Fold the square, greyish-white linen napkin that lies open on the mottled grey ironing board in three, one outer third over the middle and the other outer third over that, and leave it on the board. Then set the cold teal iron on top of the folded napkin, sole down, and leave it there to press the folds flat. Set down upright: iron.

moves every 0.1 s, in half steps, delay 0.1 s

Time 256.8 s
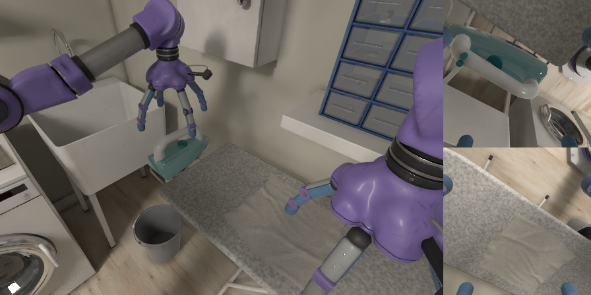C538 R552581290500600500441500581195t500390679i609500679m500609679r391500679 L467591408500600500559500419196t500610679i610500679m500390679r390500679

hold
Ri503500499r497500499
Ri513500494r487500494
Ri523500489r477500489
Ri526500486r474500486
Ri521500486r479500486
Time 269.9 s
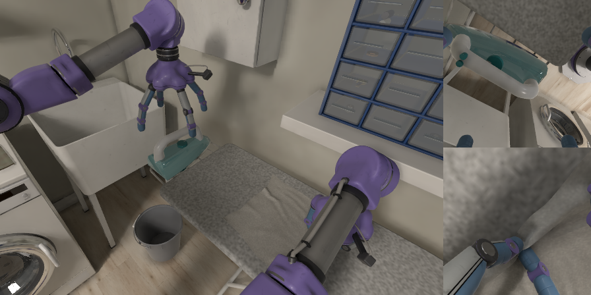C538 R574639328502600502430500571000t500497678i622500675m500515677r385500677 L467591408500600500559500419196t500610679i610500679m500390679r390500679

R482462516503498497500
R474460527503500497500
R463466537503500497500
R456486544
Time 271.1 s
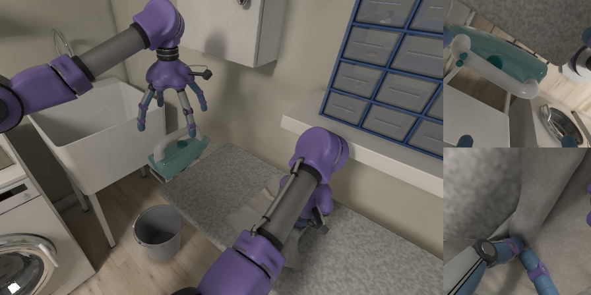C538 R558638344502600502429500571000t500497678i622500675m500515677r385500677 L467591408500600500559500419196t500610679i610500679m500390679r390500679

hold
R501496499t500517487i506500497m500475484r499500500
R501492499t500506493i513500491m500484491r489500495
R500480500t500488500i518500487m500500499r483500491
R499468501t500482501i512500491m500509502r475500484
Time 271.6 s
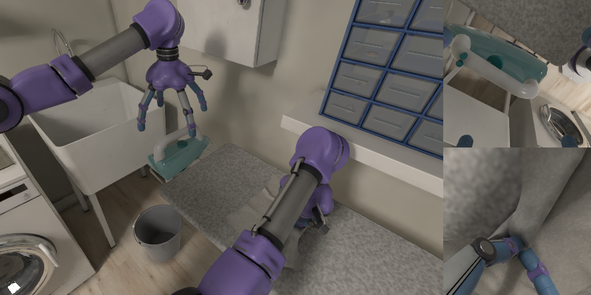C538 R558637344502600503429500571000t500495677i630500670m500513676r378500674 L467591408500600500559500419196t500610679i610500679m500390679r390500679

R501456501t500481502i511500491m500513504r479500485
R501454501t500489501i508500493m500510503
R500470500t500497500m500504501
R499490499
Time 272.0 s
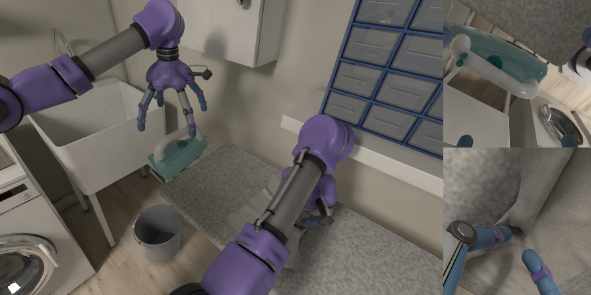C538 R558628344502600503429500571029t500476679i644500659m500524679r355500659 L467591408500600500559500419196t500610679i610500679m500390679r390500679

hold
hold
R506498495501512499500t500505500m500494500
R512496489504526499500t500502499m500497498
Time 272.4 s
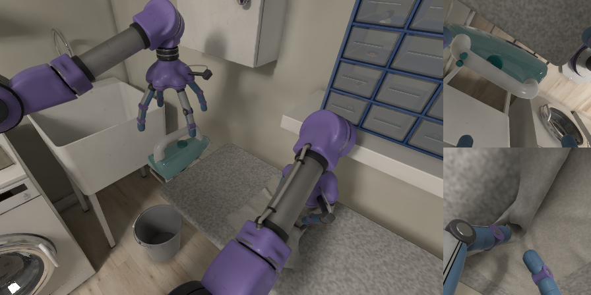C538 R558628344502600503430500571028t500476679i646500658m500524679r354500658 L467591408500600500559500419196t500610679i610500679m500390679r390500679

R518496484504540499500t500509496i495500504m500486493r503500502
R519496479506548500500t500504500i501500500m500496500r500500499
R521494478507554499500t500501502i501500499m500500503r499500499
R525492474507560499500t500500502m500502503
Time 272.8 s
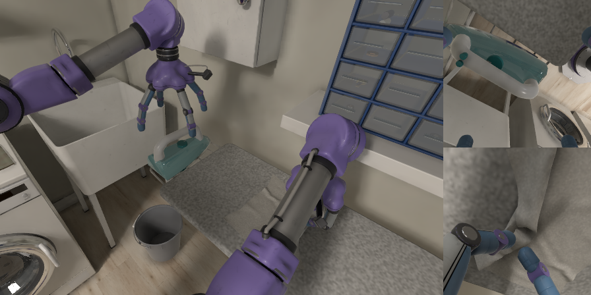C538 R563627340505600506459497591014t500483678i645500658m500517678r355500658 L467591408500600500559500419196t500610679i610500679m500390679r390500679

R525496474506562500500t500503501m500497501
R525498474504562502500t500509495i497500503m500487493r503500503
R525500477506562503500t500503500i501500500m500497500r499500500
R525500477504562504500t500506497i497500502m500491495r503500502
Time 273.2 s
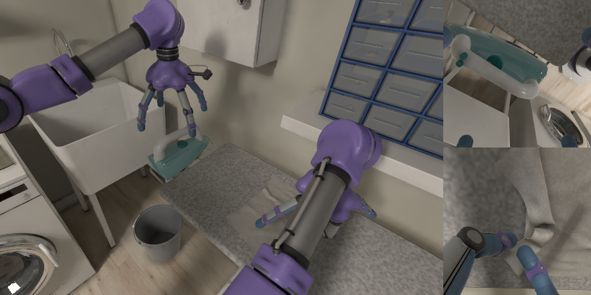C538 R568626335507599507505493600001t500489676i645500658m500509675r355500658 L467591408500600500559499419196t500610679i610500679m500390679r390500679

R525504474503562506500t500497502i501500499m500504503r499500499
R524504475503562506500t500502499i499500500m500496498r501500500
R524506475503558506500t500497502i503500497m500505503r495500496
R522508480501550504500i505500496
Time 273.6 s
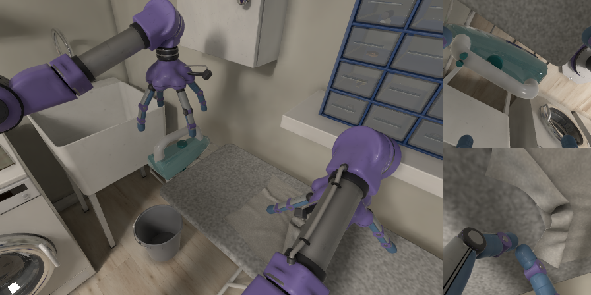C538 R573627329506600506548492587001t500489677i640500663m500509676r359500662 L467591408500600500559500419196t500610679i610500679m500390679r390500679

R519514482500540503500i503500497r497500497
R516518485498532504500i503500497r496500496
R512518486498524504500i505500496
R509514492500516503500r497500497
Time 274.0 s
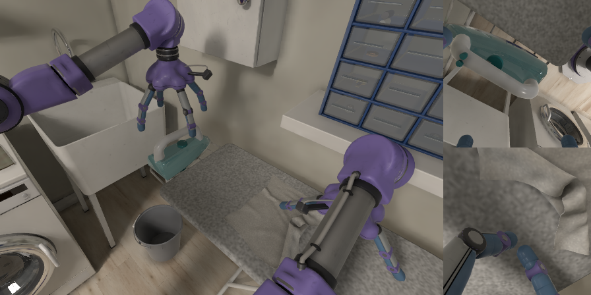C538 R576630326504600504567494574006t500487678i639500663m500513678r358500661 L467591408500600500559500419196t500610679i610500679m500390679r390500679

R504508496499508501500i503500497r497500497
Ri504500496
Ri505500496r497500497
Ri505500496
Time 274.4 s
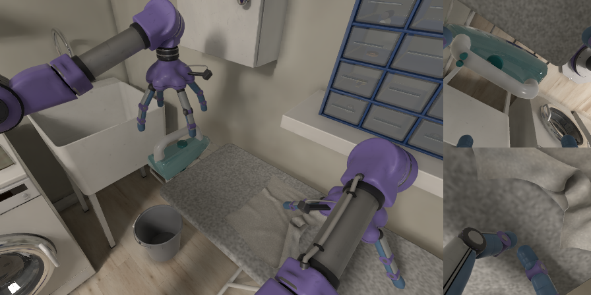C538 R577631326503600503571495570007t500487679i643500661m500513678r359500662 L467591408500600500559500419196t500610679i610500679m500390679r390500679

Rr497500497
R499508501i501500499r497500497
R498520507497500503500r497500497
R494528514496500504500r497500497
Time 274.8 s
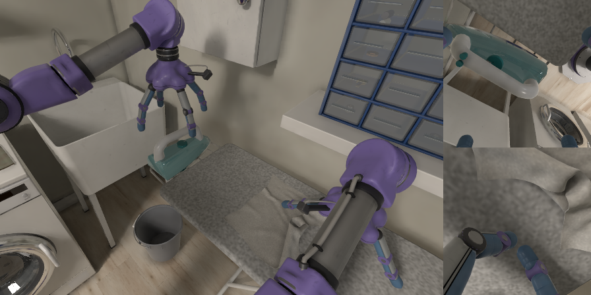C538 R577632326503600503571496570007t500487679i645500659m500513678r362500664 L467591408500600500559500419196t500610679i610500679m500390679r390500679

R486530524496500504500r496500496
R475524532
R465516538r494500495
R463506537
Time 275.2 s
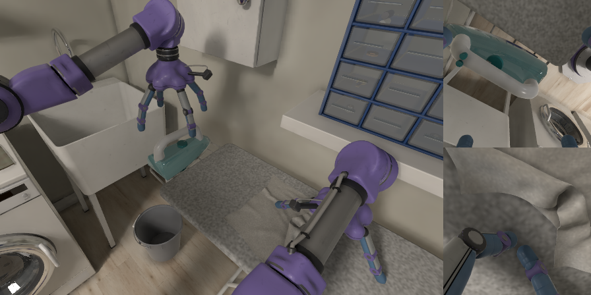C538 R572638332501600500571499570007t500487679i645500659m500513678r363500665 L467591408500600500559500419196t500610679i610500679m500390679r390500679

R471500530
R476498525r495500496
R481498518r495500496
R488500511r495500496
